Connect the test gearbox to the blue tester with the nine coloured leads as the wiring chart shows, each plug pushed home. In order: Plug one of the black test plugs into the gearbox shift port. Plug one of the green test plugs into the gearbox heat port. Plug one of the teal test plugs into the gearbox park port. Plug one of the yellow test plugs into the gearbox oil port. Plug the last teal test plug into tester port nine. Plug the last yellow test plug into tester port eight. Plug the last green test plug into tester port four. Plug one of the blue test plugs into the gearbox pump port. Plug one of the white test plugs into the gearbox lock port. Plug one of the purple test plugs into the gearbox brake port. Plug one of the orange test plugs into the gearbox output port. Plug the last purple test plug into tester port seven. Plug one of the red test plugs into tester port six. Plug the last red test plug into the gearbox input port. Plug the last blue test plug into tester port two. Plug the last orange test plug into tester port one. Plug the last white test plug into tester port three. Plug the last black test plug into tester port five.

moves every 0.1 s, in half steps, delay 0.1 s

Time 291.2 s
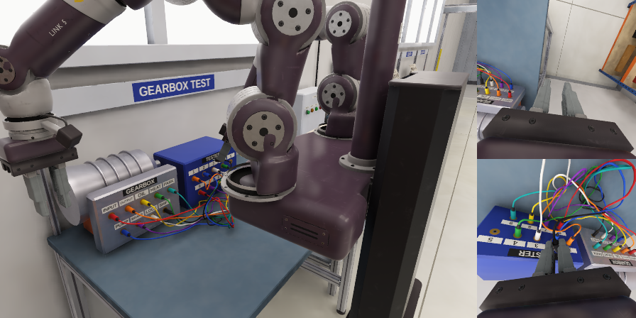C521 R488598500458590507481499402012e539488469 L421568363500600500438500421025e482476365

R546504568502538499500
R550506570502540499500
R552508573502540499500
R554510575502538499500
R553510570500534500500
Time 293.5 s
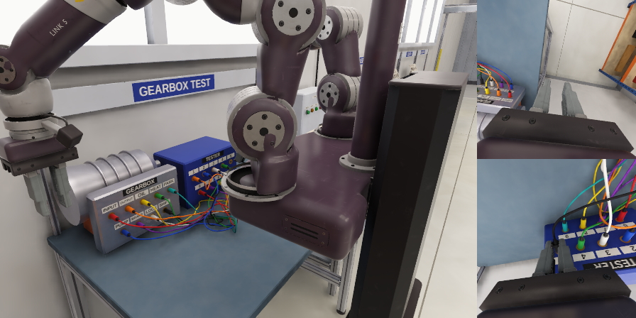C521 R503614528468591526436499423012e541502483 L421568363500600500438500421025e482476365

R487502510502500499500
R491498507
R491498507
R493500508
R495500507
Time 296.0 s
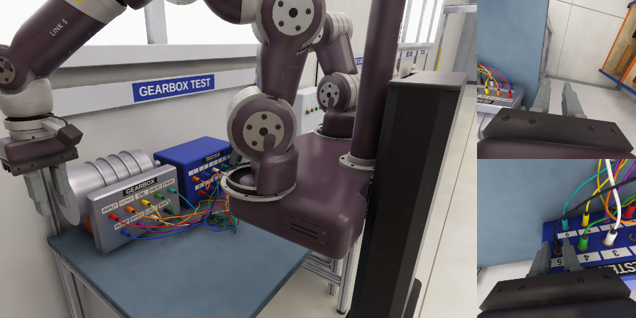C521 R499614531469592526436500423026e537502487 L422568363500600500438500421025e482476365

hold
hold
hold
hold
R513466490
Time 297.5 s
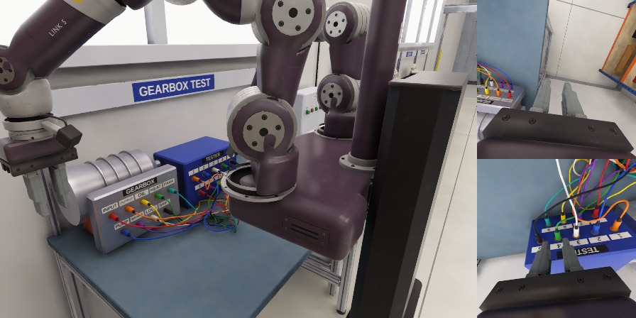C521 R496601517466590527437500422026e541490473 L421568363500600500438500421025e482476365

hold
hold
hold
R494518505
R484538512
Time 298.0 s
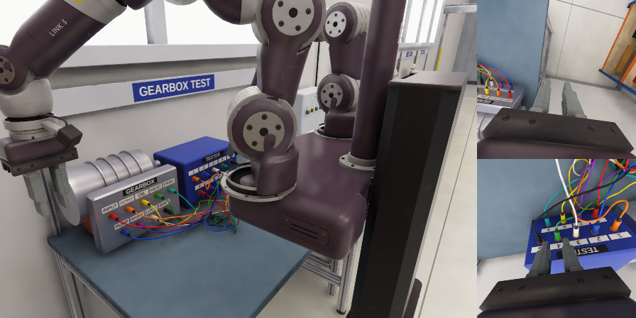C521 R496600517466590527438500422026e541490473 L421568363500600500438500421025e482476365

R480546516
R478544517503502500500
R483536514
R489528509501500502500
R494518505
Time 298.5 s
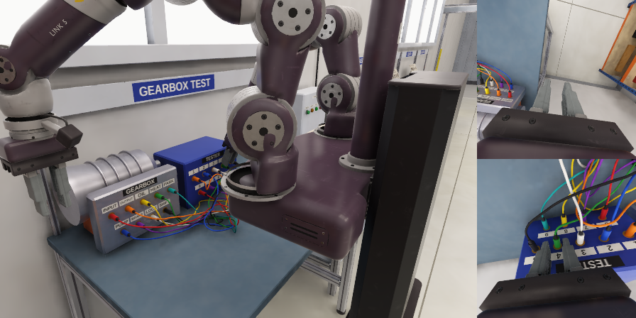C521 R491612521466590528437500422026e536502477 L421568363500600500438500422025e482476365

R498512504
hold
hold
hold
R502498499500500500475
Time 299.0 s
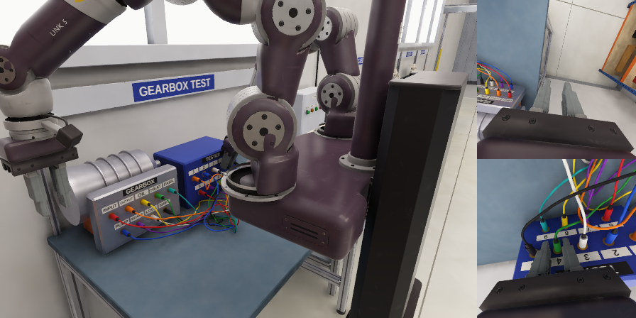C521 R490614522466590528437500422026e535504478 L421568363500600500438500421025e482476365

hold
hold
hold
hold
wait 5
R498498501
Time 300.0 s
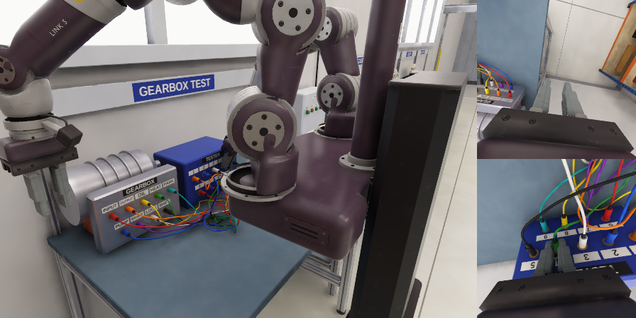C521 R490614522466590527437500422012e535504478 L421568363500600500438500421025e482476365

R495498504
R492498509
R489498511
hold
hold
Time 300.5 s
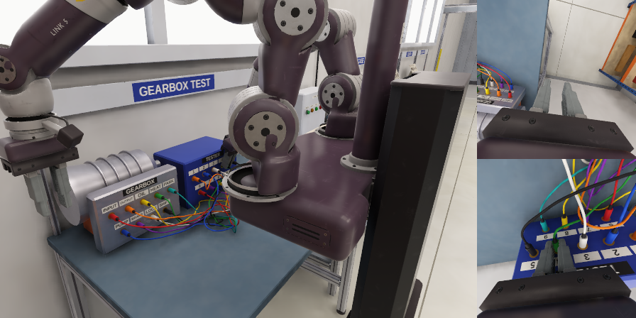C521 R490615522467590527437500422012e534504479 L422567362500600500438500422025e482476365

R497498502
R502498499502500503512
R503498498
hold
hold
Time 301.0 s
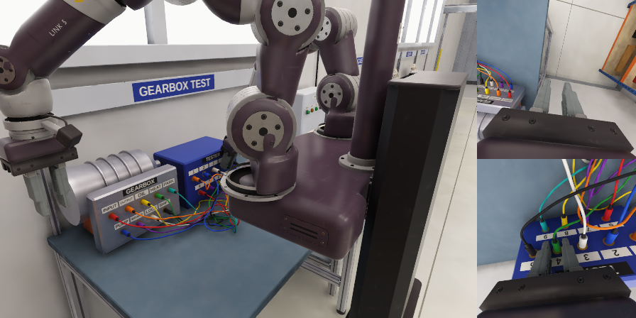C521 R490615522466590528437500422024e535504478 L421568363500600500438500421025e482476365

hold
hold
R516460485
R522424467
R499432440
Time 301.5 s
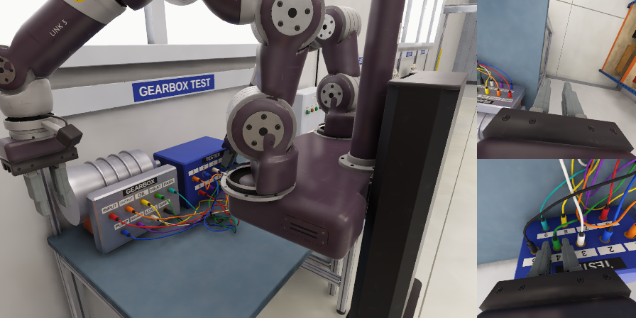C521 R492607519465590528437500422024e538497474 L421568363500600500438500421025e482476365

R464464419
R442488410
R435496411
R434498409
R434496409e453494460 Le500502500
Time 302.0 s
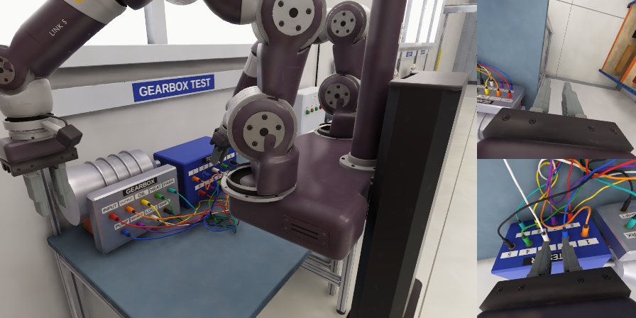C521 R478602497466590529437501422024e532493461 L421568363500600500438500421025e482476365

R436496408e448492462 Le500504500
R435496408
R434496409
R434496409
R435496411
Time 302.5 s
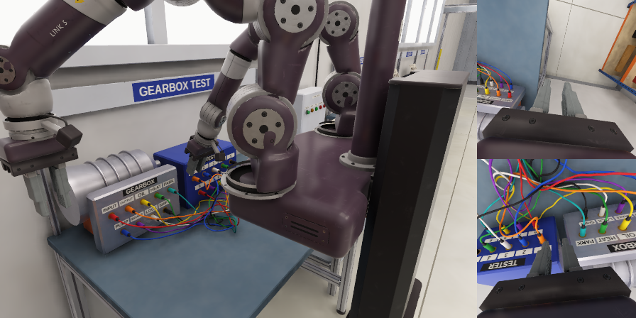C521 R463601476466590529437501422024e522492452 L421568363500600500438500421025e482476365

R435496411
R435494411498498501500
R437494410
R438494411
R441496419
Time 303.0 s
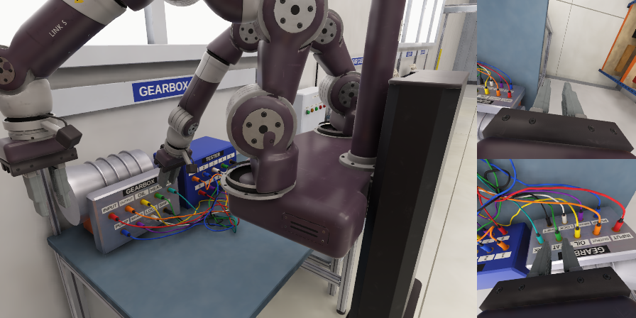C521 R443601451466590528437501422024e508495437 L421568363500600500438500421025e482476365

R464496447
hold
R502498499
hold
hold
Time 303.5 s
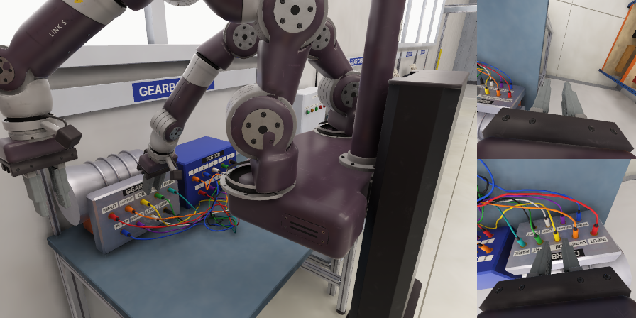C521 R438601444466590528438500422024e505498433 L421568363500600500438500421025e482476365

hold
hold
R492516509
R482536519497500500500
R477546526
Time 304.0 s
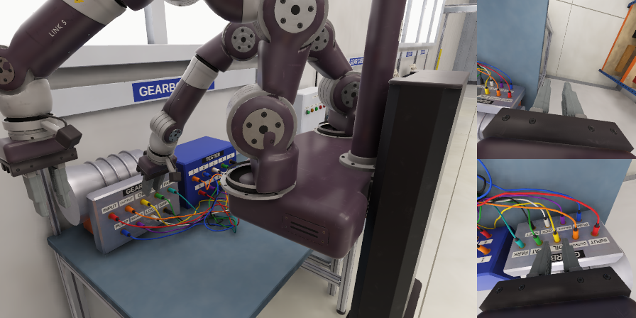C521 R437603445466590528438500422024e504499433 L421568363500600500438500421025e482476365

R477544526
R484536518
R489528511
R495518507
R498510504
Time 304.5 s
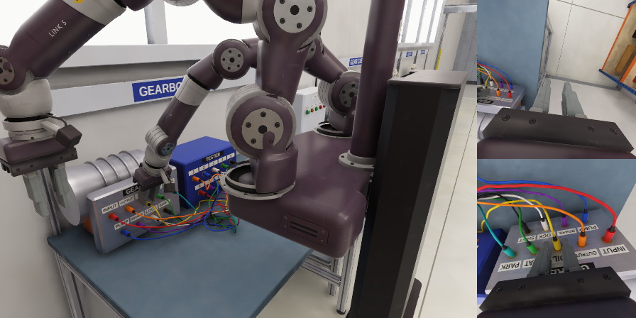C521 R432613450466590527438500422024e499509436 L421568363500600500438500421025e482476365

R500504503
hold
hold
R503498500500500500476
hold
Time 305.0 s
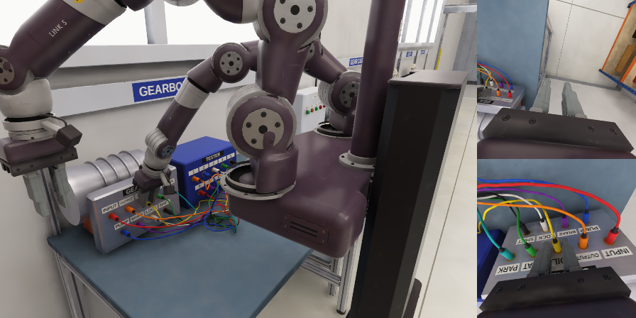C521 R431615450466590527438500422022e498511437 L421568363500600500438500421025e482476365

hold
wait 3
R500498503
R497498505
R493498508
R490498510
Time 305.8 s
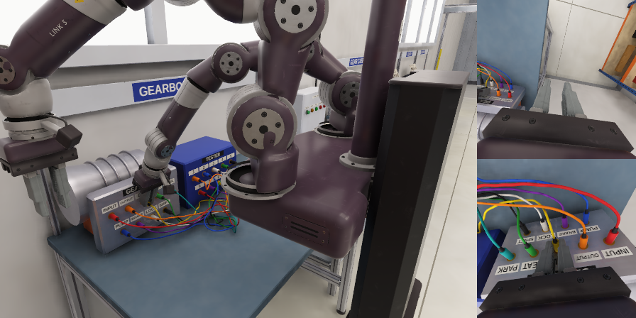C521 R431615450467591526438500422012e498512437 L422568362500600500438500421025e482476365

hold
hold
hold
R497498505
R503498500501502504512
